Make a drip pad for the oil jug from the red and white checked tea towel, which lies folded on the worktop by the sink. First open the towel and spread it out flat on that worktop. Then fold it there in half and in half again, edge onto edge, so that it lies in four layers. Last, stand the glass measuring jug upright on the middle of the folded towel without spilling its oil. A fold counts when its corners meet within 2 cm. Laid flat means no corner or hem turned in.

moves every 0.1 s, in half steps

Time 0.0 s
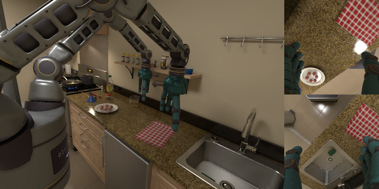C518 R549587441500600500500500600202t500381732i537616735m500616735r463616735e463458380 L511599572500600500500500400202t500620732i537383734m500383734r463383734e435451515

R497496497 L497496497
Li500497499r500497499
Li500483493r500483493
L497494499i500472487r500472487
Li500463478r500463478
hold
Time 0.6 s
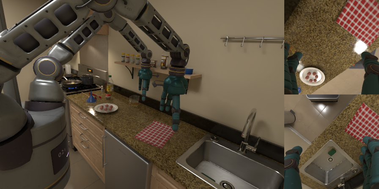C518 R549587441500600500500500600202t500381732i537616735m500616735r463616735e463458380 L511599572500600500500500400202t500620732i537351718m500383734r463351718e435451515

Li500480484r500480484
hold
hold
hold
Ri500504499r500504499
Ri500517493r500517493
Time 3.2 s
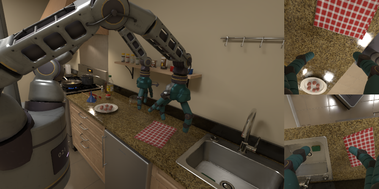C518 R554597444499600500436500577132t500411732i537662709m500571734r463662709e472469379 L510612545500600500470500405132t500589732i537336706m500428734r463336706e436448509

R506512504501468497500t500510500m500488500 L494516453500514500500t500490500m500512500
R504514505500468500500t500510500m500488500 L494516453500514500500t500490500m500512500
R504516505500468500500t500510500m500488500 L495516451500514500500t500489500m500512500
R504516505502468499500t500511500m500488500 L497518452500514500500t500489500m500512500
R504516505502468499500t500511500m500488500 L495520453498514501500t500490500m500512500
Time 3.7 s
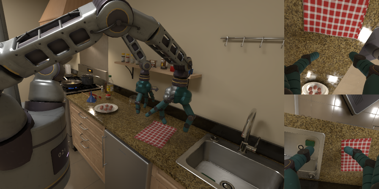C518 R556602446499600500416500554099t500426732i537662709m500553734r463662709e476475379 L509617534500600501458501409100t500574732i537336706m500446734r463336706e437448506

R505522507502468499500t500510500m500488500 L495520453498516501500t500490500m500512500
R505528513501468497500t500511500m500488500 L495520453500516500500t500489500m500512500
R506532517501468497500t500511500m500488500 L498522454500514500500t500488500m500512500
R506532517501468497500t500512500m500488500 L497524456500512500500t500488500m500512500
R506532515502468499500t500512500m500490500 L498528460498508501500t500488500m500512500
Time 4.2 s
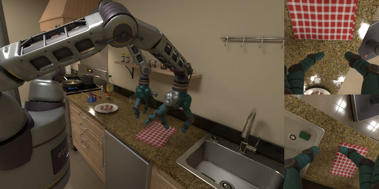C518 R558610450500600499404500527066t500441732i537662709m500535735r463662709e479482380 L509624523500600501447501415066t500559732i537336706m500464735r463336706e441449503

R504532516502468499500t500512500m500495500 L498528460t500488500m500511500
R504530518501468497500t500513500m500497500 L498530460499502498500t500488500m500505500
R502530518501468497500t500513499 L501532463t500488500m500503500
R502530518501468497500t500513499 L500534464t500488500
R502532518502468499500t500513500 L500534466t500487500
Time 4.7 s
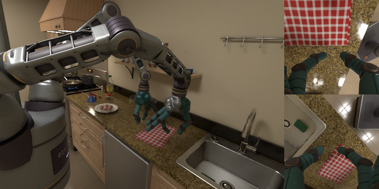C518 R559619455499600499400499498044t500459732i537662709m500531734r463662709e483491384 L509633514500600500446500416041t500542732i537336706m500472735r463336706e448452500

R505532519502468499500t500503499i500501499m500494498r500501499 L500534466t500487500m500501500
R504532518501468497500t500508497i500497502m500483494r500497502 L501534468t500498499i500500501m500505499r500500501
R504530518501468497500t500503500i500502498m500501500r500502498 L503532469500500500500t500492497i500503504m500516495r500503504
R504530518501468497500t500507499i500502498m500495499r500502498 L500530472t500496500i500500501m500499500r500500501
R504530518502468499500t500512497i500500499m500489496r500500499 L502526476t500492499i500503503m500506498r500503503
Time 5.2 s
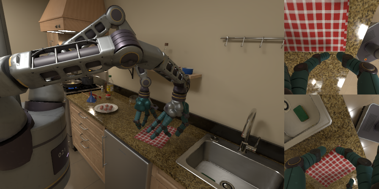C518 R561627460499600499405499469028t500468731i537658712m500524732r463658712e485501388 L510643507500600500446500416023t500531731i537337708m500479733r463337708e455458497

R502532518504466499500t500498501i500506494m500505502r500506494 L501522478t500501502i500499499m500491503r500499499
R502532518503466497500t500497502i500506494m500510503r500506494 L499518481t500500501m500498501
R504532516501468497500i500510491r500510491 L498516482m500494502
R502522512501476497500 L499510485i500497497r500497497
R500510504
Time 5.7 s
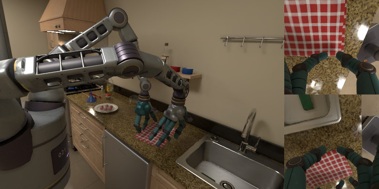C518 R563635465500600499417499445035t500467732i537658712m500530734r463658712e487510392 L511648503500600500446500416028t500530732i537338709m500474734r463338709e459461494

Ri500504496r500504496
R497494497502502499500i500504496r500504496 Li500496496m500499500r500496496
Ri500504496r500504496
Ri500504497r500504497
hold
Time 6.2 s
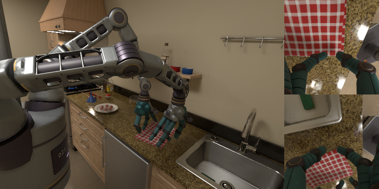C518 R563635465500600500416500445035t500467732i537656714m500530734r463656714e487510391 L511647503500600500446500416029t500530732i537339709m500473735r463339709e460461494

hold
R494494496i500506494r500506494 L497494497
R494492496i500506494r500506494 L496492495
Ri500506494r500506494
Ri500504496r500504496
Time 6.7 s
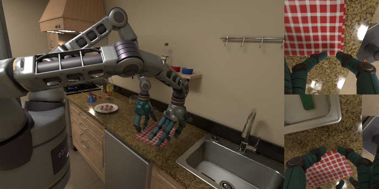C518 R562635464500600500416500445035t500467732i537658712m500530734r463658712e487509391 L510647503500600500446500416029t500530732i537339709m500473735r463339709e459461494

hold
Ri500504496r500504496
Ri500504496r500504496
Ri500504496r500504496 L496498500
Ri500504497r500504496 L496504501
Ri500506495r500506495 L494508502
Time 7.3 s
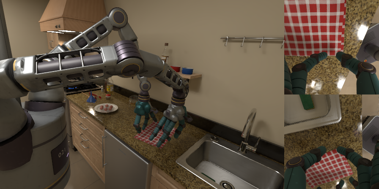C518 R562635464500600500416500445035t500467732i537653716m500530734r463653716e487509391 L510648503500600500446500416029t500530732i537339709m500473735r463339709e460461494

Ri500506495 L496508501
Ri500506494 L496506501
Ri500506494r500506494 L496506501
Ri500506494r500506494 L494506502500498500500
Ri500504497 L496508501
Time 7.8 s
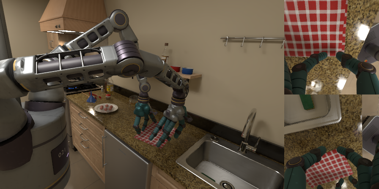C518 R562635464500600500416500445035t500467732i537655714m500530734r463655715e487509391 L510650504500600500446500416029t500530732i537339709m500473735r463339709e461463495

Ri500504497r500512489 L497508499
Ri500504496 L497508499
Ri500506494 L497508499
Ri500506494r500506494 L497508499
Rr500506495 L497508497
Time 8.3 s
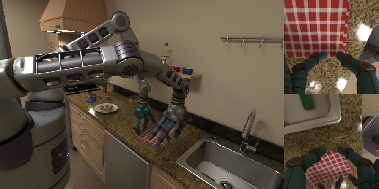C518 R562635464500600500416500445035t500467732i537661709m500530734r463661710e487509391 L510654504500600500446500416029t500530732i537339709m500473735r463339709e463465496

L497508497
L497508499
Rr500502498 L497508499
L497508499
L497508497
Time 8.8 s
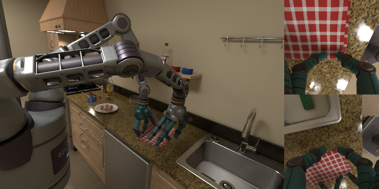C518 R562635464500600500416500445035t500467732i537664707m500530734r463663708e487509391 L509656504500600500447500415029t500530732i537339709m500473734r463339709e464467496

L497494499
hold
hold
hold
L499496496
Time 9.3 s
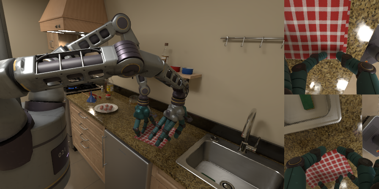C518 R562635464500600500416500445035t500467732i537664707m500530734r463662709e487509391 L509656504500600500447500415029t500530732i537339709m500473734r463339709e464467496

hold
hold
L497498499
L497500497
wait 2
L499500498t500501500
hold
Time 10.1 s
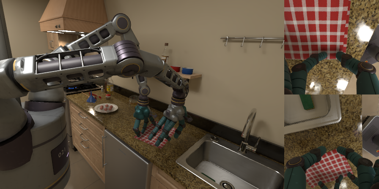C518 R562635464500600500416500445035t500467732i537664707m500530734r463662709e487509391 L509656504500600500446500416028t500529732i537339709m500473734r463339709e464467496

hold
Li500497497r500497497
Lt500496500m500505500
hold
hold
Lt500496500m500505500
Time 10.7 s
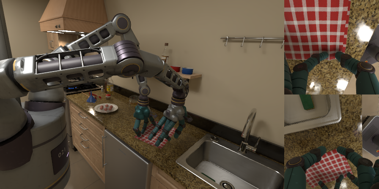C518 R562635464500600500416500445035t500467732i537664707m500530734r463662709e487509391 L510656504500600500446500416022t500527731i537340711m500476735r463340711e464468496

L497500499t500496500m500505500
Lm500505500
Lt500496501m500506500
Lt500496501m500506500
Lt500496500m500506499
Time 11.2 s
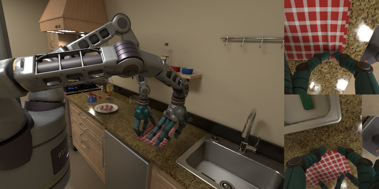C518 R562635464500600500416500445035t500467732i537664707m500530734r463662709e487509391 L509656504500600500446500416012t500523732i537340711m500483735r463340711e464467496

Lt500500499m500506500
Lt500501499m500506499
Lm500506500
Lm500502499
L497500497t500495499i500497497m500507497r500497497
Lt500491497i500502501m500512494r500502501
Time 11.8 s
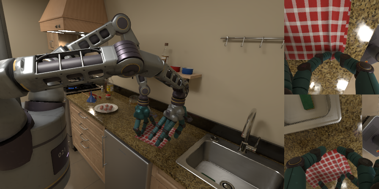C518 R562635464500600500416500445035t500467732i537664707m500530734r463662709e487509391 L510656504500600500447500415008t500524732i537341711m500487735r463341711e464468496

Lt500488496i500507506m500516493r500507506
Li500509507r500509507
Li500508506r500508506
Li500507505r500507505
Li500507504r500506504
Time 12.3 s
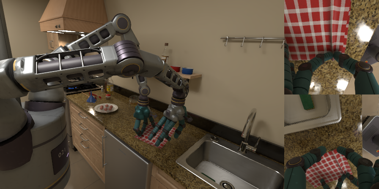C518 R562635464500600500416500445035t500467732i537664707m500530734r463662709e487509391 L510657504500600500447500416000t500520731i537354721m500493732r463354721e464468496

Li500505503r500505503
Li500505503r500504502
R494500500 L497496497499500498500i500508504r500505503
R481512513501500502500 L495488498495500493500i500507504r500506503
R468528529503500503500 L495480498493502488500i500506503r500507504
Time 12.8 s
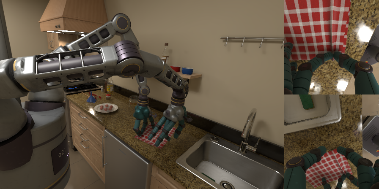C518 R561636465500600500416500445035t500467732i537664707m500530734r463662709e487510392 L509656504501600499447500415000t500520731i537365727m500493732r463362726e463467497

R459534539504500505500 L496476500490502484500i500506503
R458534537 L496478500490500484500r500506503
R460532536503500503500 L496482500490498484500i500505502r500504502
R460532536503500503500 L497488499491500486500i500504502
R460532536503500503500 L497490499489500487500i500504502r500503501
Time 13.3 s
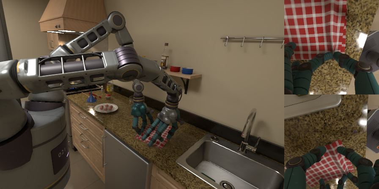C518 R552645475496600502416498445035t500467732i537664707m500530734r463662709e486515397 L509652504514599492446501416000t500520731i537372731m500493732r463369730e453463509

R462528535503500503500 L497490499490500489500i500504501
R476516522 Lr500503501
Lr500504501
L499496496497500499500
R498494494
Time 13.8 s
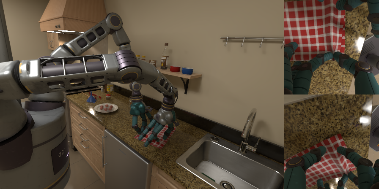C518 R547650481495600503416497445035t500467732i537664707m500530734r463662709e485518400 L510651504519597488446500416000t500520731i537376732m500493732r463375732e448464517

L497496499
R497496497
R497496499
hold
hold
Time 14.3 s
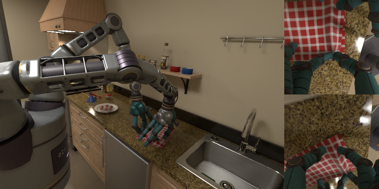C518 R547650481494600504416497445035t500467732i537664707m500530734r463662709e485517399 L509651504519597487446500416000t500520731i537376732m500493732r463376732e447464518

hold
R497498497t500501500r500502498
R497504497t500502500i500499501m500499500 L497494497t500495498m500507497
R497510497500498500500i500495505m500498500r500499500 L499490496502498499500t500496499m500504499
R495514498i500500501m500499500r500503497 L499488498t500498499m500503499
R495514498t500502500i500497503m500498500r500502499 L501486497i500497499m500501500r500497499
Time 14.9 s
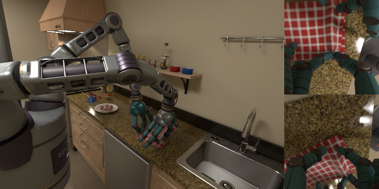C518 R547653481494600503417497445032t500468732i537662709m500529734r463658713e485519400 L510650504520597488447500415000t500520731i537376732m500492733r463376732e447463517

R497514497t500501500i500503497m500500501r500506494 L499488498t500499500i500493497r500493497
R497512497t500499500i500502498r500506495 L499488496i500489495m500501500r500489495
R497506497t500499500 Li500488494r500488494
R497500497503500501500 Lt500499500i500488494m500501500r500489494
L499494498i500490494r500490494
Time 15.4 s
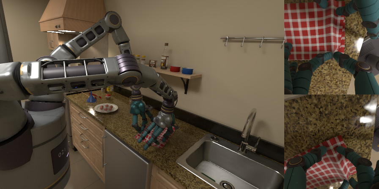C518 R547655480494600504417497445032t500468732i537664707m500529735r463665706e486521400 L510649504519597488446500416001t500520731i537360725m500491733r463361725e447462516

R497496497500500500500 Li500492495r500492495
L499496498i500494496m500501500r500493495
Li500495497r500494496
Li500496497
Li500497498r500497498
Lt500498500i500497498m500502499r500497498
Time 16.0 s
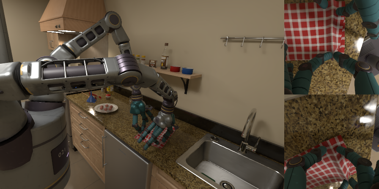C518 R546655480494600504417497445032t500468732i537664707m500529735r463665706e486521400 L510649504519597488446500416001t500520731i537351719m500491734r463351719e447462516

R497498497 L500496496501500502500t500495498i500501500m500507497r500501500
R497500497 L504496494t500492497i500508505m500512495r500508505
L504496494t500491497i500511507m500514494r500511507
R499498498 Li500511507r500511506
L497496497i500511506r500511506
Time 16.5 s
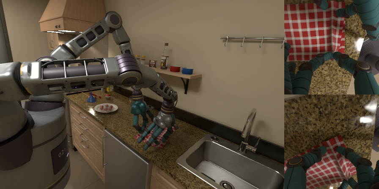C518 R547656480494600504417497445032t500468732i537664707m500529735r463665706e486521400 L511649503518598488446500416000t500519731i537360724m500492733r463360724e448462515

Li500511506r500510506
R497498497 Li500511505r500507504
Li500509504r500508504
Lr500507503
Rm500500499 Lm500514494
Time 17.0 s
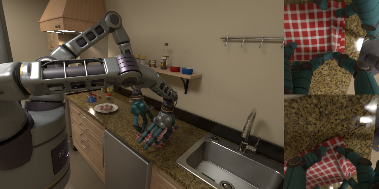C518 R546656481494600504417497445032t500469732i537664707m500529735r463665706e486522400 L511649503519598488446500416000t500519731i537374731m500492734r463373731e448462515

R497500497 Li500501501
Lr500501501
R497500497 Lt500491497
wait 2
R497500497 Lt500491496m500515493
Rt500501501
Rt500504500m500496500
R497502497
Rt500505500
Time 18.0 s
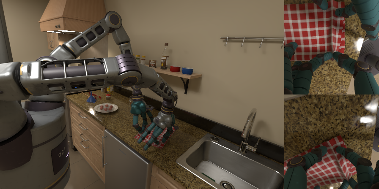C518 R547656481494600504417497445027t500471732i537664707m500527734r463665706e486521400 L511649503519598488446500416000t500519731i537375732m500492734r463375732e448462515

Rt500505500m500496500
Rm500496500
Rt500504500m500496500
Rt500504500m500496500
Rt500504500m500496500
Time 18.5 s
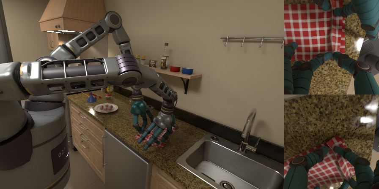C518 R547656481494600504417498445017t500476732i537664707m500522734r463665706e486521400 L511649503519598488446500416000t500519731i537375732m500492734r463375732e448462515

Rt500504500m500496500
Rt500504500m500496500
Rt500504500m500496500
Rt500504500m500495500
Rt500504500m500495500
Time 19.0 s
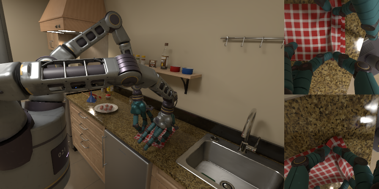C518 R547656481494600504417497445007t500481731i537664707m500516735r463665706e486522400 L511649503519598488446500416000t500519731i537375732m500492734r463375732e448462515

Rt500504500m500495500
Rt500504500m500495500
Rt500504501m500495500
Rt500499500m500494499
Rm500497499
Rt500505498i500498501m500492497r500498501
Rt500510497i500491508m500487494r500494505
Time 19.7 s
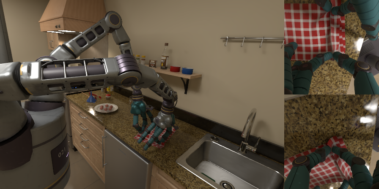C518 R547656481494600504417497445001t500483732i537663707m500512735r463664707e486522400 L511649503519598488446500416000t500519731i537375732m500492734r463375732e448462515

Rt500513496i500490508m500482492r500490508
Ri500490508r500490508
Rt500512495i500490508r500490508
Ri500490507r500490507
Ri500489507r500489507
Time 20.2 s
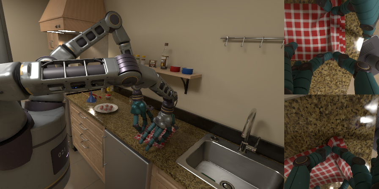C518 R547656481494600504417497445000t500484732i537649719m500512735r463650718e486522400 L511649503519598488446500416000t500519731i537375732m500492734r463375732e448462515

Ri500489507r500489507
Ri500489506r500489507
R497490497500500500500i500489506r500489506 L499488498
R497460497504500500500i500490505r500489506 L500470500
R499428498508500504500i500491504r500490505 L503452501501502502500
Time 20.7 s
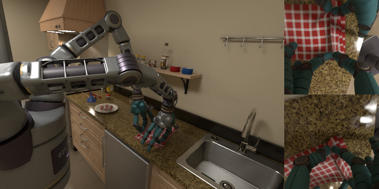C518 R547654481494600505417498445000t500484732i537632729m500512735r463633728e486519399 L511647503519598488446500416000t500519731i537375732m500492734r463376732e447461514

R501410497510500503500i500493503r500492504 L503438501
R502410499510500503500 L503432501
R501412502510500503500r500497501 L501428504501500502500
R501412502510500503500 L502426506501500504500
R501412502509500501500 L503426503
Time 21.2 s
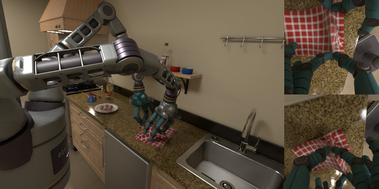C518 R547633481493599513417502445000t500484732i537625732m500512735r463624732e486506390 L512631505517598489446500416000t500519731i537375732m500492734r463376732e437451511

R500426500507500502500 L503436501
R500454500 L499462498501500502500
L499486498
hold
hold
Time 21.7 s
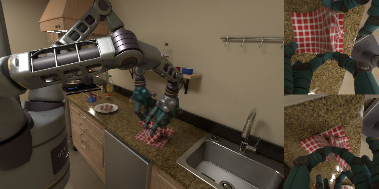C518 R548623482493598516417503445000t500484732i537625732m500512735r463624732e486501387 L512623505516598490446500416000t500519731i537375732m500492734r463376732e433446509

hold
hold
hold
hold
hold
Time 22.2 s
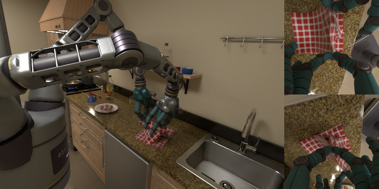C518 R548623482493598516417503445000t500484732i537625732m500512735r463624732e486501387 L512623505516598489446500416000t500519731i537375732m500492734r463376732e433446509

hold
hold
R494454496503500497500 L497454499501502497500
R494412496507502495500 L497412499503502497500
R493378494509504495500 L497382499506502493500
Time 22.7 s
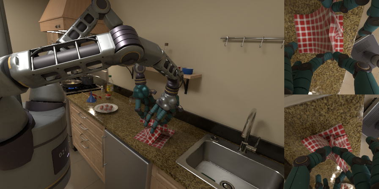C518 R548616482495598518416505445000t500484732i537625732m500512735r463624732e485495383 L513616506517598490445501416000t500519731i537375732m500492734r463376732e428442507

R490382491509502495500 L494384496505504496500
R495390493509502495500 L500390500506504498500
R501392497508502497500 L503392503504504499500
R501392497508502497500 L503392501504502499500
R497390497508502497500 L498390501503502497500
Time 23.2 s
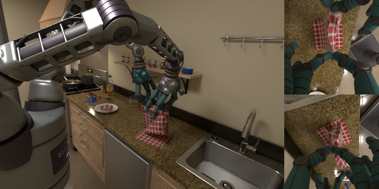C518 R547589481500597525416514448000t500484732i537625732m500512735r463624732e479479374 L513588506521598494443507418000t500519731i537375732m500492734r463376732e409431501

R492388495507502495500 L497388499505504496500
R493386494507502495500 L497388499506504498500
R494388496508502497500 L499388498504504499500
R495390493508504497500 L503388501504504499500
R497392491509506497500 L506390500505508496500
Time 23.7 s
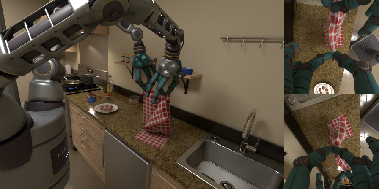C518 R546561481505595531415520451000t500484732i537625732m500512735r463624732e472466367 L512561506524597497442512420000t500519731i537375732m500492734r463376732e392426498

R493390486509508497500 L509390501508514497500
R490390478510512498500 L511390500511520496500
R491390476510516498500 L515390499513524495500
R492392471511518500500 L519392499513526495500
R489396470511518500500 L522396501513526495500
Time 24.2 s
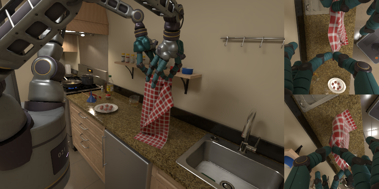C518 R545534477512591539411527464000t500484732i537625732m500512735r463624732e462454358 L516535507529596501430522432000t500519731i537375732m500492734r463376732e383424497

R487412471511520502500 L525410499511528496500
R488428473511522502500 L525424497512530498500
R486438473511522502500 L527434499513532500500
R488440473511522502500 L529438498513532501500
R485440471512522504500 L532442495513532501500
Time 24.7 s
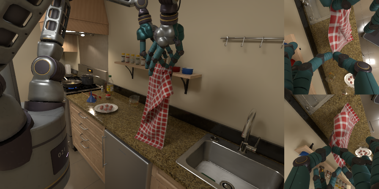C518 R542516471519587545405529485000t500484732i537625732m500512735r463624732e451444348 L523516508531595503415529456000t500518731i537375732m500492734r463376732e385424496

R485444469510524505500 L533446492513532501500
R483454472510522505500 L533454490513530501500
R483464476509520507500 L530462489513530501500
R485470478509520507500 L532470488514530503500
R487470477511522507500 L536472487514532503500
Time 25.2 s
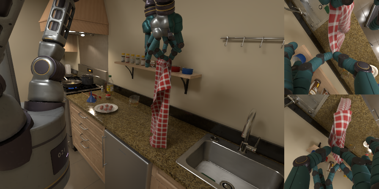C518 R539506465525584549403525507000t500484732i537625732m500512735r463624732e442437341 L531506506529596505406530484000t500518731i537375732m500492734r463376732e394425495

R485472478510522505500 L537474484514530503500
R484474478508522505500 L534474483514530503500
R481474483508520505500 L534474481515530505500
R484478485508520505500 L534476481515530505500
R486480486508522505500 L537480478513530506500
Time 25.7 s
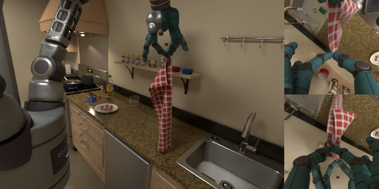C518 R536500461531580551406519528000t500484732i537625732m500512735r463624732e432432336 L540500503526596508404525514000t500518731i537375732m500492734r463376732e407427493

R486482486507522506500 L537482478515530505500
R485480488506522504500 L536482476515530505500
R483482489506522504500 L533484475515528505500
R482482492508522504500 L532486471515528505500
R486486492507522506500 L532486471515530505500
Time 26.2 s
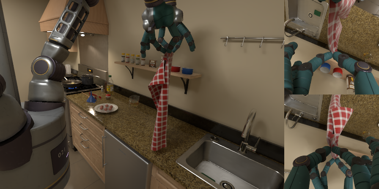C518 R534497459538578549413512548000t500484732i537625732m500512735r463624732e423428335 L550496497522597512410515542000t500518731i537375732m500492734r463376732e420430490

R487488494507522508500 L531486469515530505500
R488488496507522506500 L531488469515530505500e552520485
R488488496508524505500 L531490469517528505500
R484488497508522505500 L528490473515526505500
L516492479510518503500
